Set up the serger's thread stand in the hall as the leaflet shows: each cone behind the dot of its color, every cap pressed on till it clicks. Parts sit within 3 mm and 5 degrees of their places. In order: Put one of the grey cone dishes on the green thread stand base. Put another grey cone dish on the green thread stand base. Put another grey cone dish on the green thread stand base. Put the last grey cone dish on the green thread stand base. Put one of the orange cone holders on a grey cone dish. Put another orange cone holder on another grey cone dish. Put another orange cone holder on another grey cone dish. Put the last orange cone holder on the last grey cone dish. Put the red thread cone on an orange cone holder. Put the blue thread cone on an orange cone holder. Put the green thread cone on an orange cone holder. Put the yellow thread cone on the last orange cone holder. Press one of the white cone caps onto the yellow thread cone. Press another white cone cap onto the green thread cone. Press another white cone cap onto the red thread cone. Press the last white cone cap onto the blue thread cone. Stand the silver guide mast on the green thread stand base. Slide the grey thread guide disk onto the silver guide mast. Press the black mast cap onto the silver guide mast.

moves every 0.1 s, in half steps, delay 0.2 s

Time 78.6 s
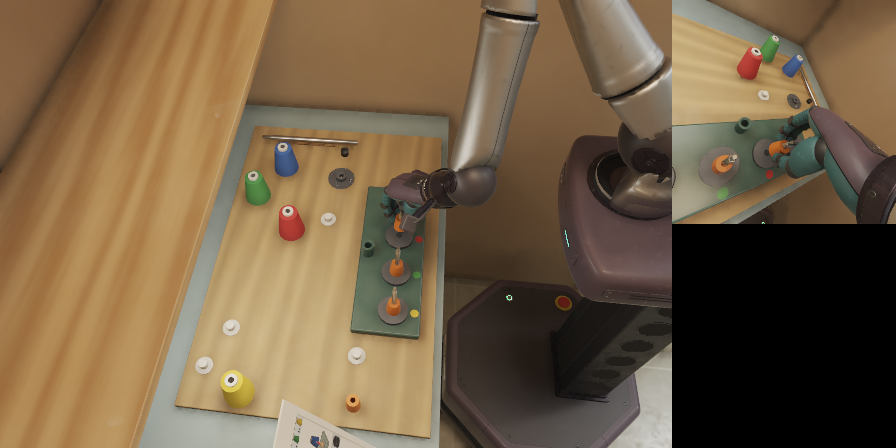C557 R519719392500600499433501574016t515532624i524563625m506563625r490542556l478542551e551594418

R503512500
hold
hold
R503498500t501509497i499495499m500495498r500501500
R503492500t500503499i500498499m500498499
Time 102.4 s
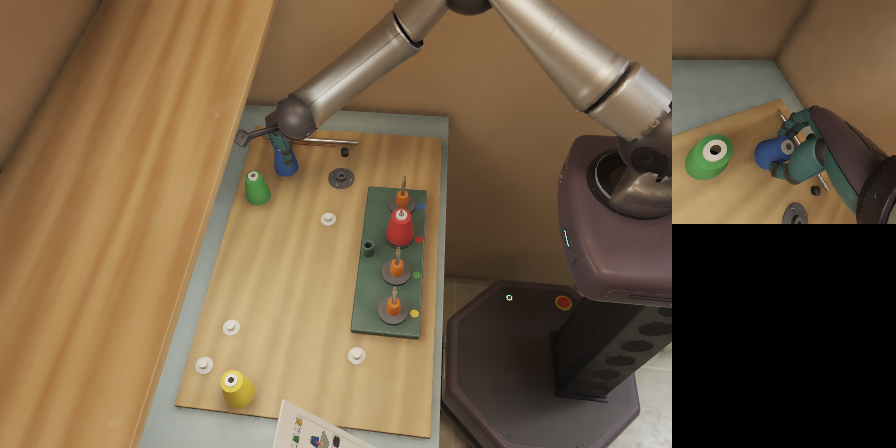C557 R460722442500600501462499592040t515519624i523575625m507574625r490540566l479539560e542616427

Rr500500497l501501497
Rt501515497i499492499m500491498r500500497l501501497
Rr500500497
Rr500500497l500500498
Rr500500497l500500498
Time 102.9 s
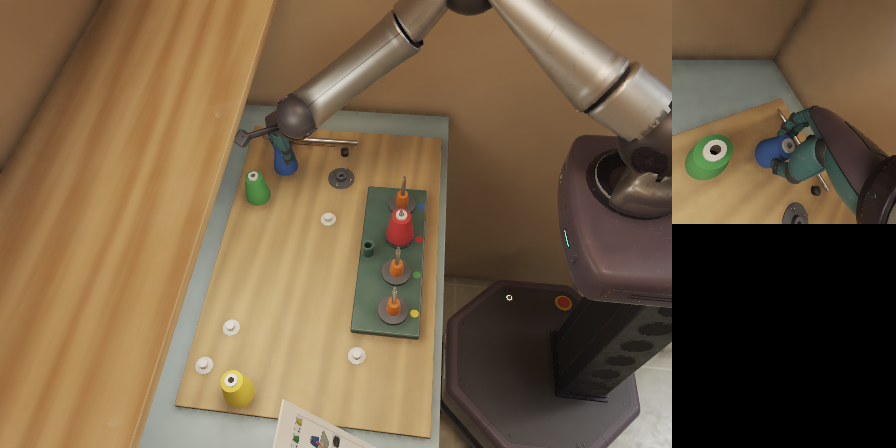C557 R460722442500600501462499592034t515523624i524572625m506572625r490540562l479540555e542616427

hold
R501488499r500501498l500501498
R501476499
R503468500
R503470500r499501499l500501499
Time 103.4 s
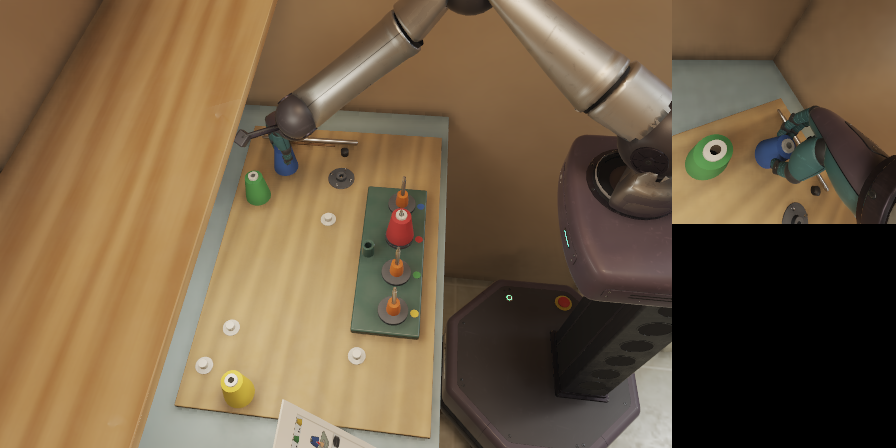C557 R460720442500600501462499592033t515523624i524572625m507572625r490541558l479541552e543615427

R503480500
hold
Rt502515496r500501499
hold
hold
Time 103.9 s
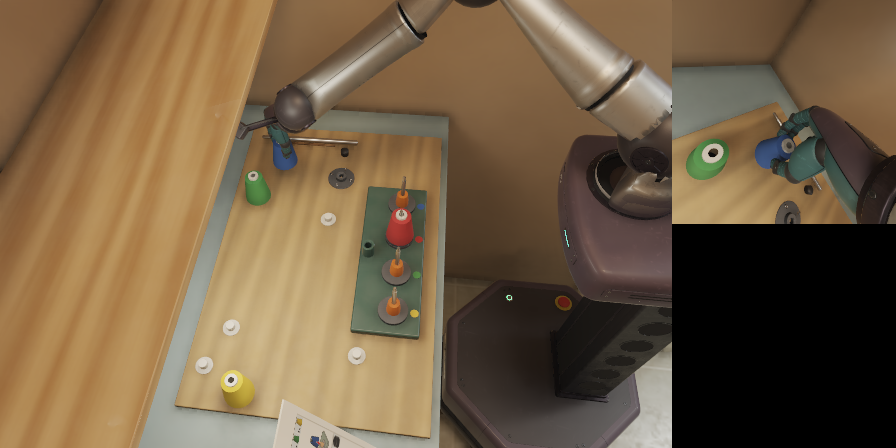C557 R460717442500600501462499592033t515523624i524572625m507572625r490542557l478542551e544613427

R522486491499504501500
R545476478499508501500e521468502
R572462466500512500500
R590456456500514500500
R598452453500516500500
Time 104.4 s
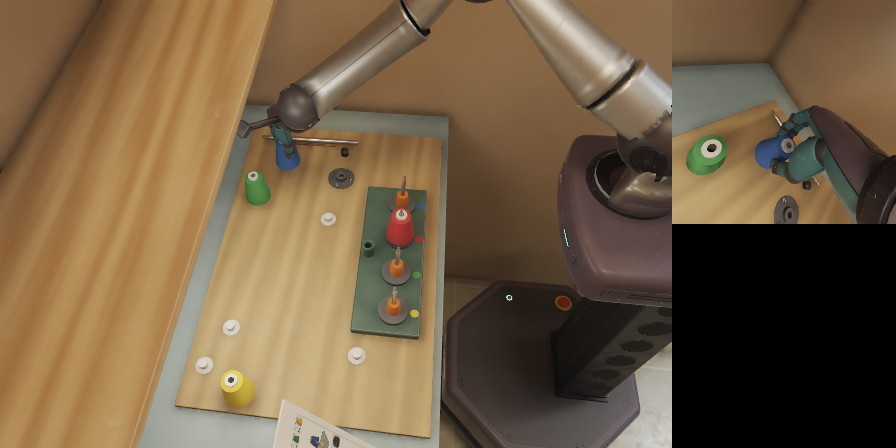C557 R466713439499600500465500594033t516523624i524572625m507572625r490542556l478542551e547607427

R603450452499516499500
R604450451500516497500
R604450451500516497500
R604452451500518500500
R604452451499518499500
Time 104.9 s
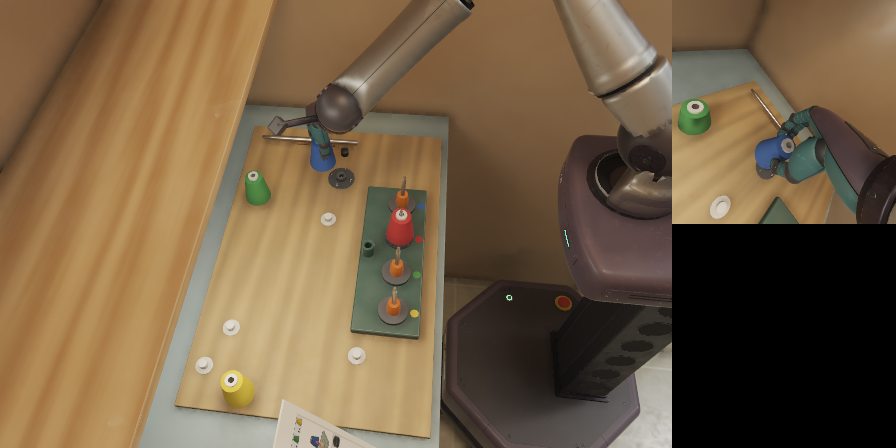C557 R486704429500600500476499597033t516523624i524572625m507572625r490542556l478542551e559590422

R604452451499516499500
R603452452499516499500
R597460455499516499500e557452464
R587472458500514497500e549462468
R571490468500512497500e531478477
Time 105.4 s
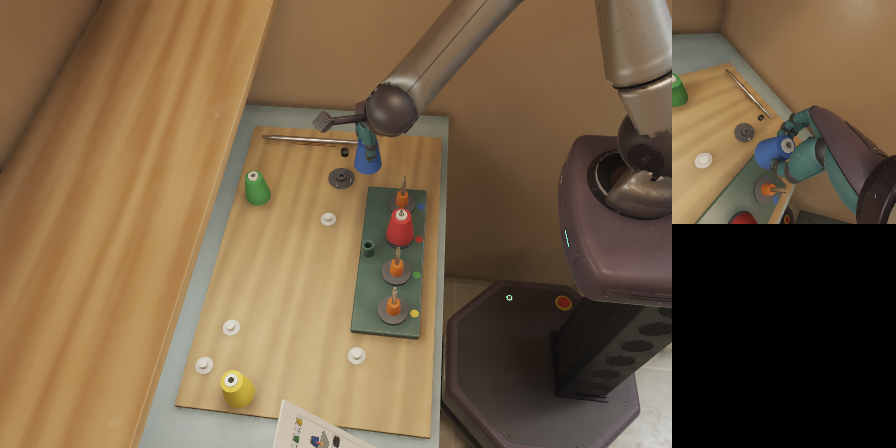C557 R509693418499600500488500599033t516523624i524572625m507572625r490542556l478542551e572576413

R552504474499508499500e513488485
R530506486
R513504493500502500500
hold
R503500500
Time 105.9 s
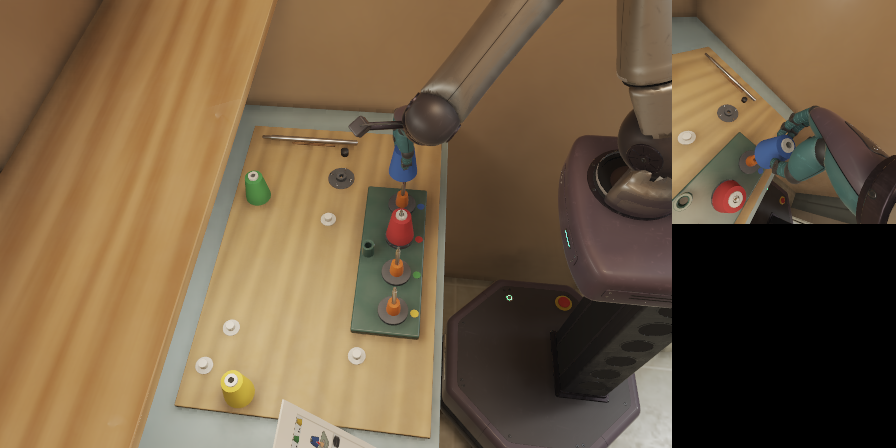C557 R521692412500600500495500600033t516523624i524572625m507572625r490542556l478542551e576573410

Rt500515497r500501499
R503502500
R504518502
R506540500
R504562502
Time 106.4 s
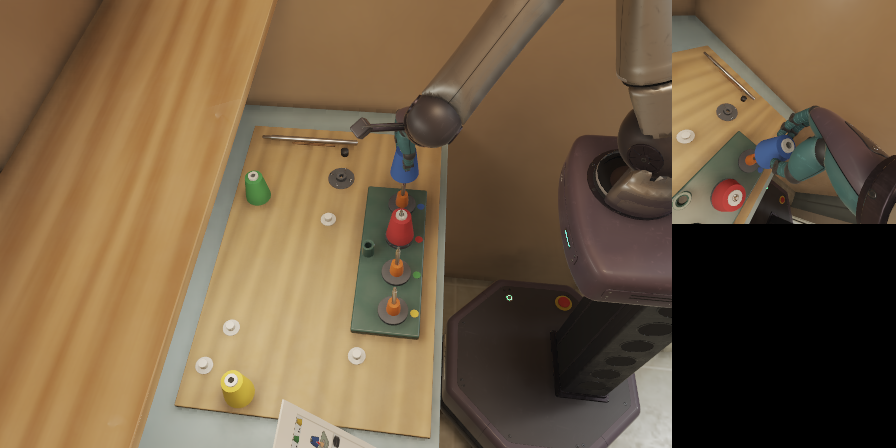C557 R521693412500600501496499600033t516523624i524572625m507572625r490543556l478542551e575574410

R503574500
R503570500
R503560500
R503546500
R503538500
